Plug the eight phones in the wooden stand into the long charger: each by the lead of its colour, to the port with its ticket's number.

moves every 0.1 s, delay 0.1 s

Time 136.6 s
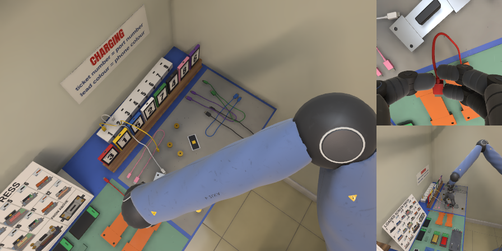C569 R468740264500600501562500422005t500483658i515505659m485516660e557588279

R515504493499451500500i500497499
R515505493500452500500
R515505492500451500500m500495498
R515505492500451500500
R516505492500451500500
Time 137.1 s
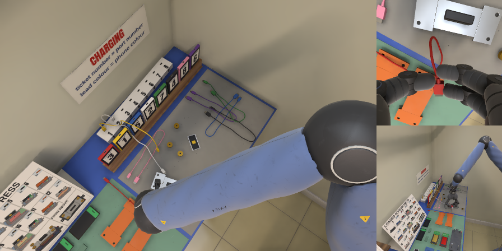C569 R475743260500600500600500502005t500483658i515505659m485516661e557581272

R517506492500455500500e504504506
R518508491499458500500e505508510
R521513490499466500500
R522517489500473500500
R525519488500478500500
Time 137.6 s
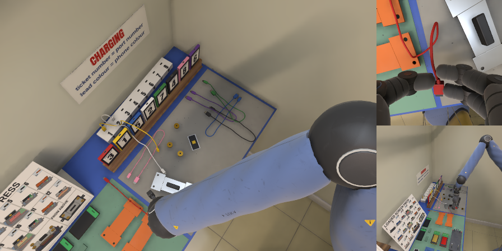C569 R484749255500600500572500570005t500483658i515505659m485517661e557581273

R524519488500481500500
R522518489500484500500t500505498
R519517491500489500500
R514515492500494500500
R510512494t500504498
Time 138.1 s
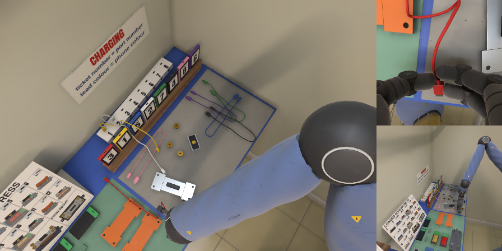C569 R495760250500600500548500588004t500483658i515504659m485517661e555585275

R506508496t500502499i500499500m500496498
R505505497
R503502498
hold
hold
